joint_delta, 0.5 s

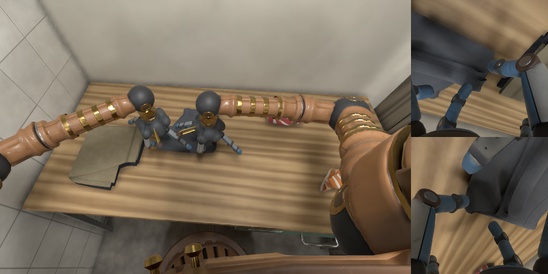R joints 52 63 -105 123 50 -92 113, 552 -147 913, 15 -3 -99, 76 -63 14, 56, tips 0 -38 178, 146 0 158, 0 38 179, -146 0 158. L joints 36 66 -99 108 57 -85 35, 627 51 915, 15 -4 -99, -77 63 -14, 46, tips 0 33 178, 145 0 158, 0 -33 177, -146 0 158. Torso joints 431. Base. Head -15 57. Camera 105 -19 1662, 52 -14 -84, -26 -97 0

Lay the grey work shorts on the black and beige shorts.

R512478447474456541497501t500500500i500500500m500501500r500500501 L506466460484453531503502t500501501i501500499m500500501r500500500 B500500500
